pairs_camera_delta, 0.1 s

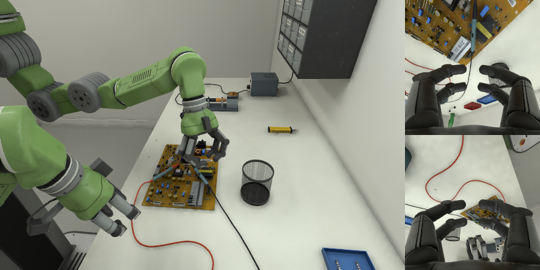R -163 158 449, 30 60 74, -72 -37 59, 20, tips 18 -18 130, 18 18 131, -18 18 131, -18 -18 131. L 13 75 597, 20 93 31, 85 -33 42, 20, tips 18 18 130, 18 -18 131, -18 -18 131, -18 18 131. Camera 504, -4 -83 -56

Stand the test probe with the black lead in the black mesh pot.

R: position x=+1 y=+18 z=+12 grip=+1 thumb thumb_x=+0 thumb_y=+0 thumb_z=+0 index index_x=+0 index_y=+1 index_z=+0 middle middle_x=+0 middle_y=+1 middle_z=+0 ring ring_x=+0 ring_y=-1 ring_z=+0 | L: position x=+1 y=+18 z=+12 grip=+1 thumb thumb_x=+0 thumb_y=+0 thumb_z=+0 index index_x=+0 index_y=+0 index_z=+0 middle middle_x=+0 middle_y=+0 middle_z=+0 ring ring_x=+0 ring_y=+0 ring_z=+0
